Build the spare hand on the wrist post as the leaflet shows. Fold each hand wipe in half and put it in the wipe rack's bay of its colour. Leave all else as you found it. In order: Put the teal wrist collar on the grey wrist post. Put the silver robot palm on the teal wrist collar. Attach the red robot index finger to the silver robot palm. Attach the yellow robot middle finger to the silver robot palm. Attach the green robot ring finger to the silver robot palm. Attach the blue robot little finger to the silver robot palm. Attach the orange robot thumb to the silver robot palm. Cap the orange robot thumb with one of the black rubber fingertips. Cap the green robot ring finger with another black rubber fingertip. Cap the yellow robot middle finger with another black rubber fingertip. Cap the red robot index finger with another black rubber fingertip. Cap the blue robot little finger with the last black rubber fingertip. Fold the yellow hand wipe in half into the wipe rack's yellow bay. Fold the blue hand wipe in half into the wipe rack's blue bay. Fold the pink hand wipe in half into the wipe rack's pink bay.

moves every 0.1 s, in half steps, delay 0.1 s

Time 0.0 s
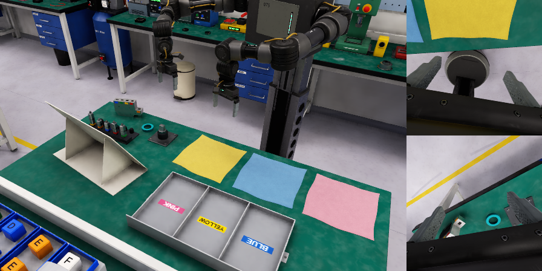C537 R455692619500600500570500429110e458610677 L527692558500600500430500571110e575610526

hold
B500500496
B500500487
B500500474
R499500504 B500500462
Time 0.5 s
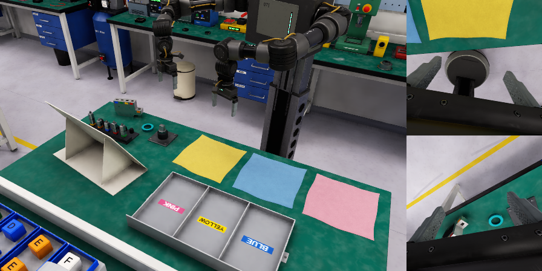C537 R455692624500600500568500426110e459610682 L524692560500600500432500574110e571610528

L497500506 B500500451
R499500506 B500500441
B500500433
B500500428
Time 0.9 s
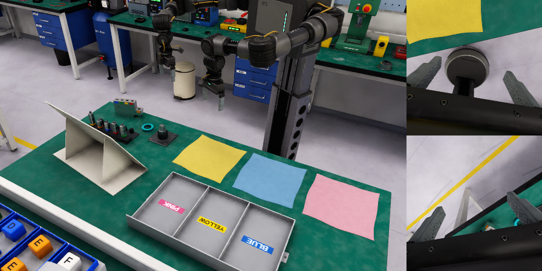C537 R452692652500600500554500416110e467610708 L509692577500600500446500584110e550611536

R502500502 B500500425
B500500423
L500498502 B500500425
B500500428
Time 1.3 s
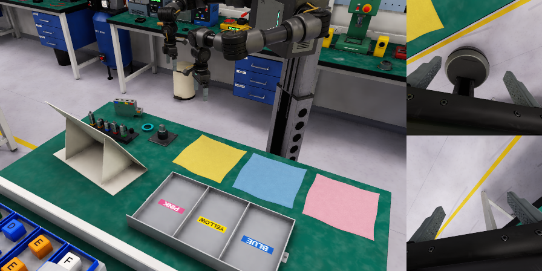C537 R457692688500600500534500406110e484610739 L495692602500600500466500594110e526611553

B500500434
R500498498 B500500442
L503500496 B500500452
B500500462
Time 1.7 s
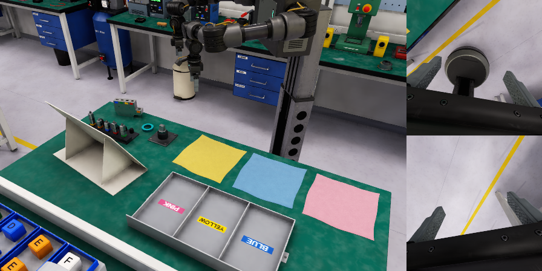C537 R466692715500600500516500401110e502610760 L489692624500600500484500599110e510610570

R499498496 B500500475
R499500496 L501500496 B500500488
R499500494 L499500494 B504500497
B514500501
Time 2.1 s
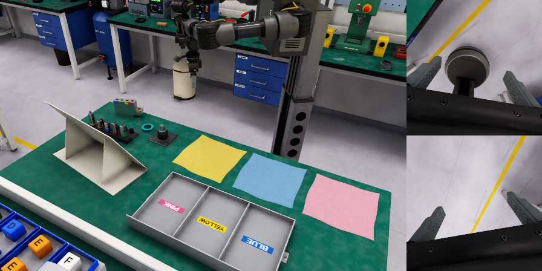C537 R469692721500600500512500401110e507610765 L488692629500600500489500599110e506611574

B526500501
B537500500
B548500500
L494504501 B555500501
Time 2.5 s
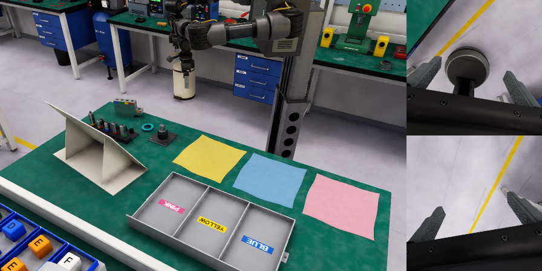C537 R455691719500600500512500401110e492610763 L473692627500600500488500599110e491611572

B559500501
B561500500
B561500500
B557500500
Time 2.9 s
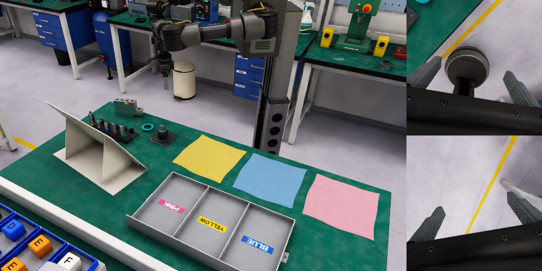C537 R428692716500600500512500401110e466610760 L446692623500600500488500599110e465611569

B550500500
B542500500
B532500500
B520500500
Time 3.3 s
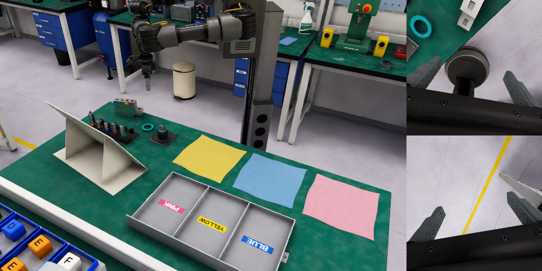C537 R409692714501600500512500401110e447610757 L427692621501600500488500599110e447611567

B508500501
B503500507
B503500517
B506500529
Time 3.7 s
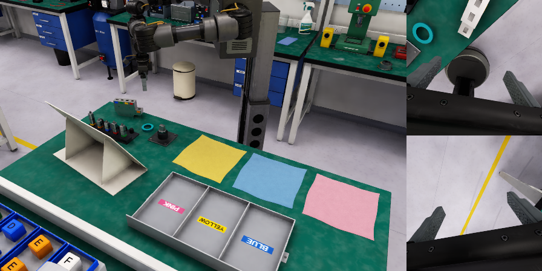C537 R406691711500600500514500401110e442610755 L426692619500600500486500599110e446611564

R495502495 B509500540
R493502493 L495504493 B512501551
L497502493 B515501559
B516501565
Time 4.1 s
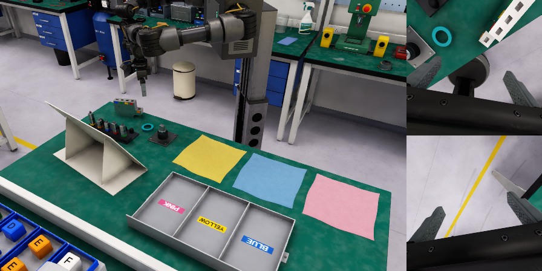C537 R391692687500600500528500404110e421610737 L425692599500600500472500596110e453611549

R502498498 B517501570
R502498498 B518501576
B519501577
L500500498 B519502580
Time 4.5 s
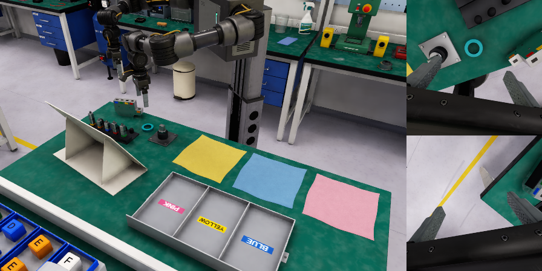C537 R378692650500600500549500413110e396610704 L430692572500600500451500587110e469611528

B519502579
B518501574
B517501567
B515501563
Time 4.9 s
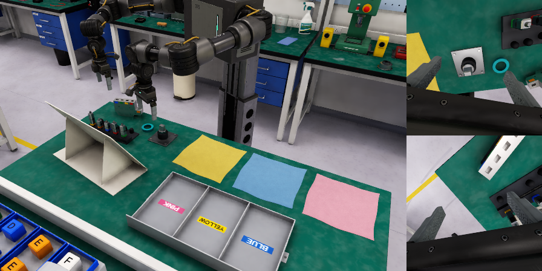C537 R373692609500600500567500426110e378610667 L442692544500600500433500574110e489611511

B513501555
B511501547
R500500502 L500500502 B509501536
B506501524
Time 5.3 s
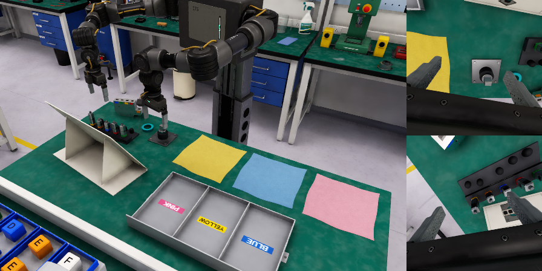C537 R375692583500600500577500436110e371610641 L452692529500600500423500564110e503611503

R499498506 B504500513
R499498508 L499498506
hold
hold
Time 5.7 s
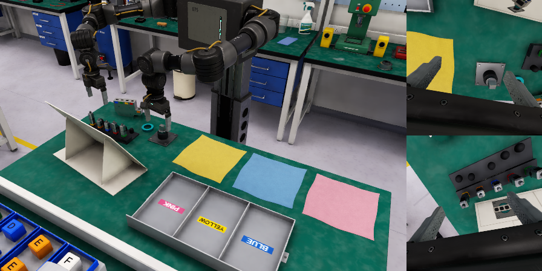C537 R375692580500600500579500438110e371610637 L453692528500600500421500562110e505611502

hold
hold
hold
hold
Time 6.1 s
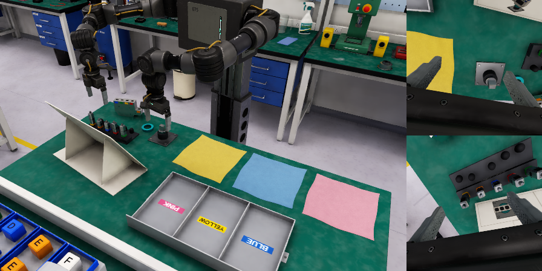C537 R375692579500600500579500438110e371610637 L453692527500600500421500562110e505611502

hold
R506500501500494500500 L508500499500504500500
R512500500500488500500e498490498 L518500499500510500500e510488490
R520502500500480500500e499482496 L529500497500518500500e517476483
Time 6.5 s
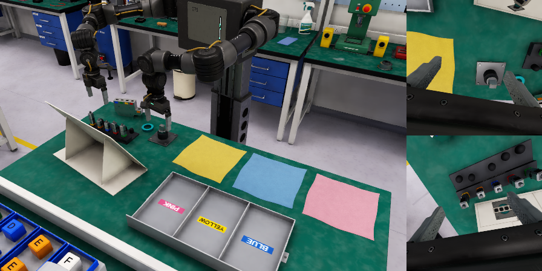C537 R376692580500600500581500442110e370609637 L455692528500600500423500564110e507610501

R527502499500474500496e499478494 L537498497500524500500e522468480
R532502502500468500500e499474492 L547498496500528500500e529466477
R536504503500464500494e500468488 L553498498500532500500e531468475
R538504503500462500500e501464484 L556500496500534500500e533464477
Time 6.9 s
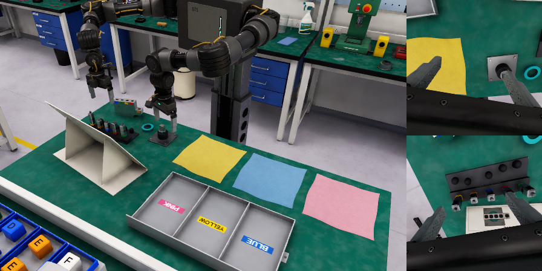C537 R382693580500600500592500461104e370604635 L464692527500600500438500578110e512603497

R538504503500462500500e503476486 L556500494500534500500e531464477
R536504501500462500500e502488488 L554498496502534500500e533474477
R536506501500462500497 L555500498502534498500
R536504501500462500507 L554498496500534498500
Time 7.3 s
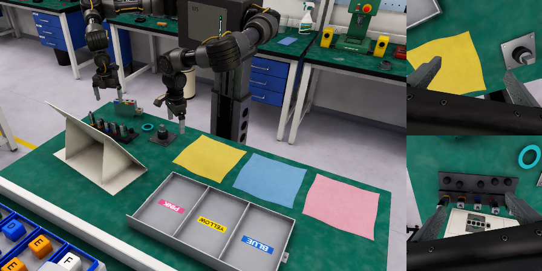C537 R390694580500600500599500488101e371601632 L476692526500600500459500591110e519598492

R536504503500462498500 L554500496500534500500
R538506503500462498500 L554500496500532500500
R538506501500462500496 L554500496500534500500
R538504501500462500500 L554500496500534500500
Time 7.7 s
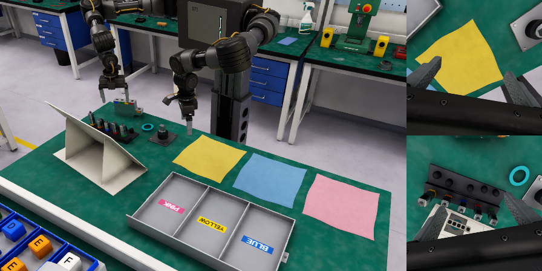C537 R398695581500600500599500516101e372602629 L487692525500600500483500599110e527597488

R536504503500462500494 L555500498500534498500
R536504503500462500505 L555498498500534498500
R536506501500462500500e506498479 L556498496500534500500
R538504501500460500500 L554500496500532500500e539492487
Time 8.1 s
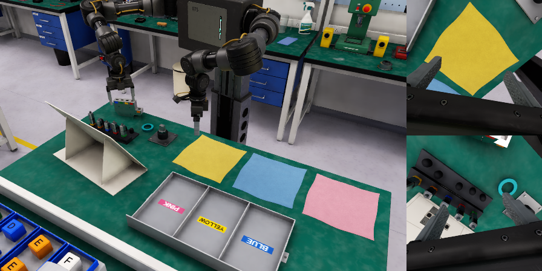C537 R405696581500600500590500543095e373602625 L498692525500600500508500600110e536597485

R538504501500460500496 L554500496500532500500
R536504501500462500500 L554498496500534500500
R536508503500462500495 L556502496500534498500
R536504501500462500500 L547498496500530500500
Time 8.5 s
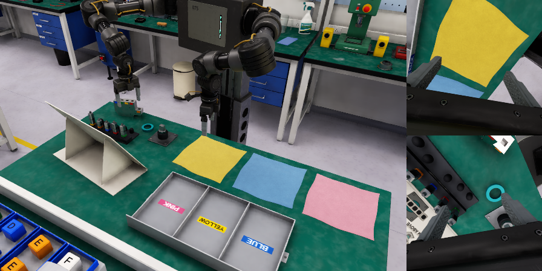C537 R413697581500600500574500567090e375602620 L510692524500600500532500595110e545596482

R536504503500462500500 L541498497500526500500
R538504503500462500500 L533500500500520500500
R536504503500462500496 L522500500500514500500
R536506503500462500500 L512500500
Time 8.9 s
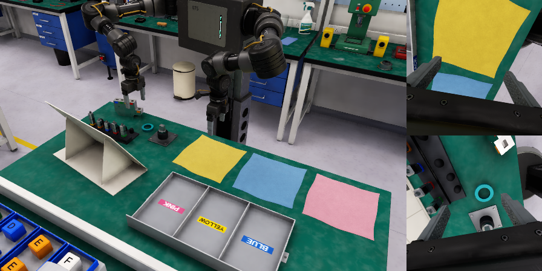C537 R421698582500600500553500585086e377604615 L517691524500600500547500588110e552597481

R534506502500464500500
R532504502500466498500
R529504499500470500500
R522502500500476500500
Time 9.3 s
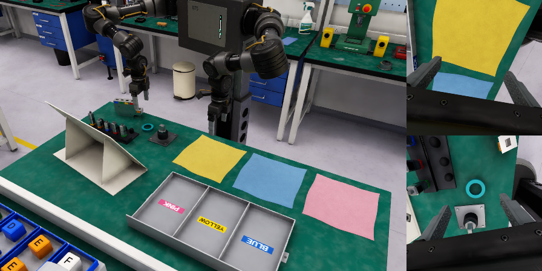C537 R428699582500600500530500595086e380605610 L517692524500600500547500588110e552597481

R516502501500484500503
hold
R504500501500498500496
R500500502
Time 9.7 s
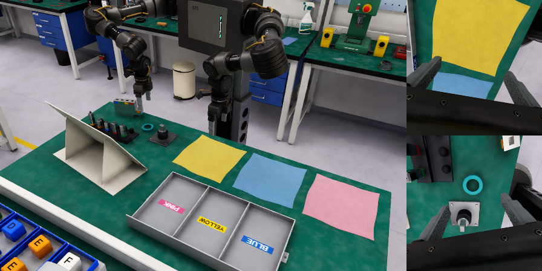C537 R430699582500600500523500597089e381606608 L517692524500600500547500588110e552597481

hold
R500500500500500500506
hold
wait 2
R500508500
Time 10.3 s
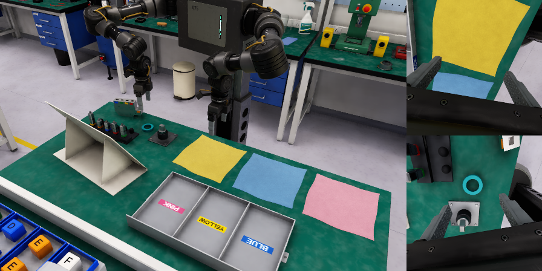C537 R430699582500600500523500597084e381606608 L517692524500600500547500588110e552597481

R500518500500500500496
R500530498
R501538496500500500497
R501548496
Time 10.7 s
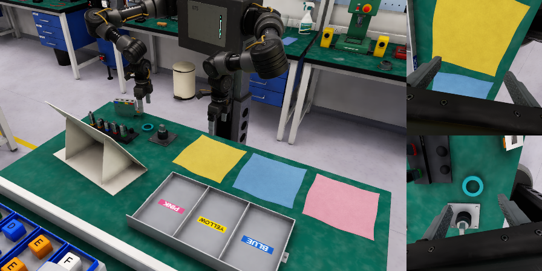C537 R430705582500600500523500597077e382611608 L517691524500600500547500588110e552597481

R501556496500500500497
R500558498
R500558498
R502558498
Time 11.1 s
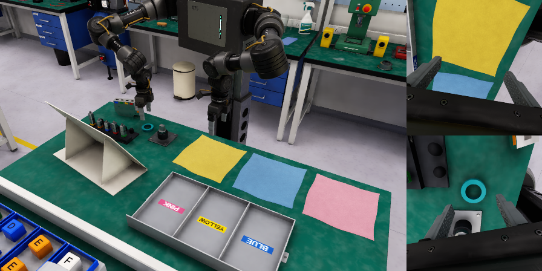C537 R430717581500600500523500597074e384620609 L517691524500600500547500588110e552597481

R502556498
R500552500e510530500
R500544500e508524499
R500534500e508522503
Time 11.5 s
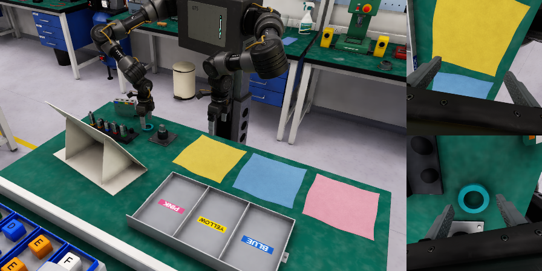C537 R430728581500600500523500597074e386627609 L517692524500600500547500588110e552597481

R500524500
hold
hold
hold
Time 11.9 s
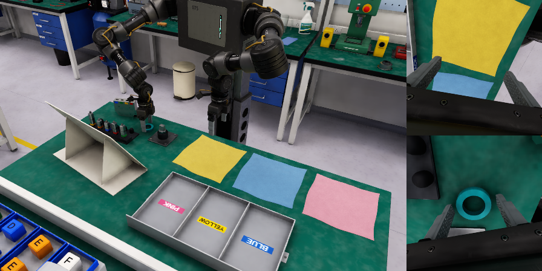C537 R430731581500600500523500597074e387630609 L517692524500600500547500588110e552597481

R500500500
hold
R500504500
R500506498500500500494
hold
R502500500500500500494
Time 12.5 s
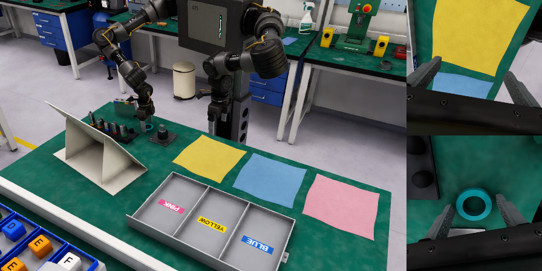C537 R430732580500600500523500597068e387630609 L517691524500600500547500588110e552597481

R502500500500500500494
R500500500
R500500500500500500494
hold
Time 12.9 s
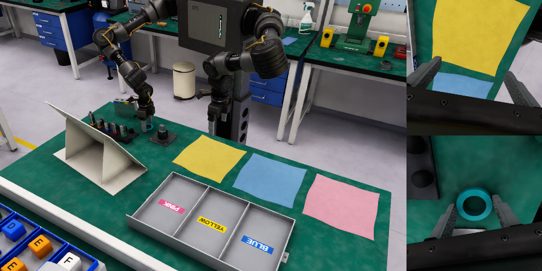C537 R430732580500600500523500597061e387630609 L517691524500600500547500588110e552597481

hold
hold
R500500500500500500494
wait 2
R500490500
R500480500
R500466500
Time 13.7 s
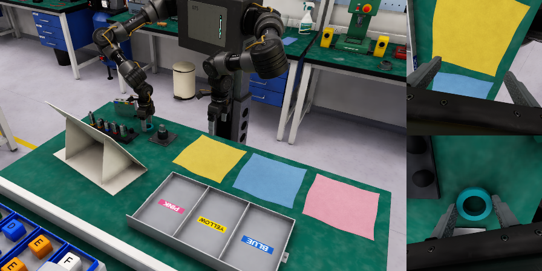C537 R430730580500600500523500597061e387629609 L517692524500600500547500588110e552597481

R500456500
R500446502
R500438500
R500434500
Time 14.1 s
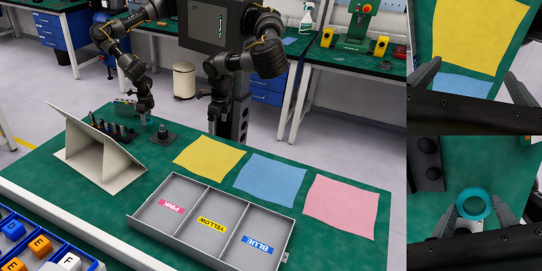C537 R430719580500600500523500597061e384622609 L517692524500600500547500588110e552597481

R505436497
R512444488
R525456476e515464460
R537472466e529462442
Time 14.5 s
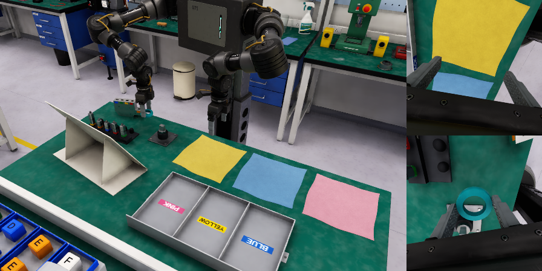C537 R433708578500600500523500597061e385613604 L517692524500600500547500588110e552597481

R546486460e540470434
R549496456e543486441
R548500458
R548500458
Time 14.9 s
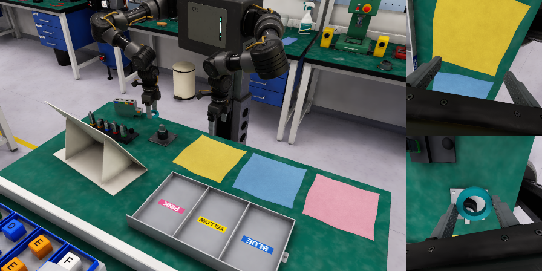C537 R443706569500600500523500597061e394610592 L517691523500600500547500588110e552597481

R548502458
R539510464
R530518471
R517522483
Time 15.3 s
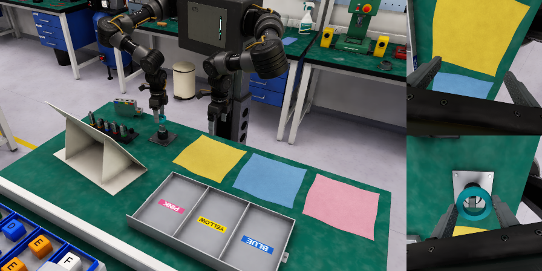C537 R451708562500600501523500597061e402612584 L517692523500600500547500588110e552597481

R507522493
R502522500
R500522502
R500522500
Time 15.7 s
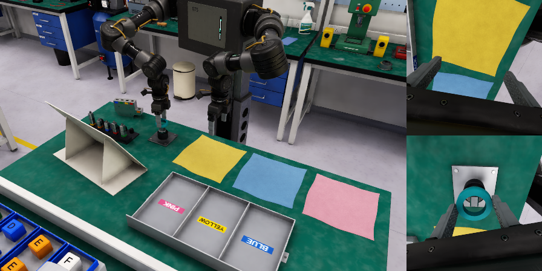C537 R452713561500600500523500597061e403616584 L517691524500600500547500588110e552597481

R500522500
R500520498
R500518500
R502512502
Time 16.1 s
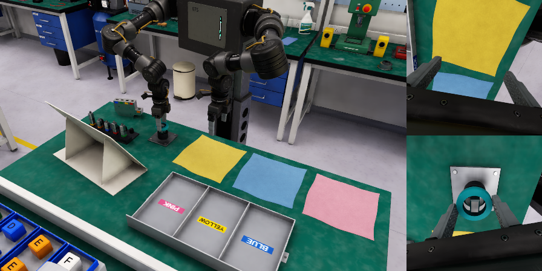C537 R452717561500600500523500597061e404620584 L517692523500600500547500588110e552597481

hold
R500500500
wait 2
R500504498
R500508498
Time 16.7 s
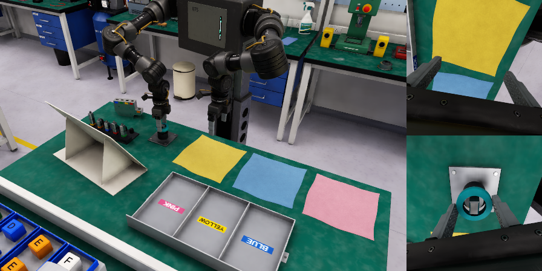C537 R452718561500600500523500597061e404620584 L517692523500600500547500588110e552597481

R502508498
R502508498
R500508500
R500500500
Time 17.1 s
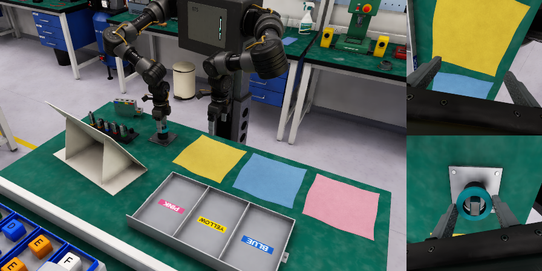C537 R452719560500600500523500597061e405621584 L517691524500600500547500588110e552597481

hold
hold
hold
hold
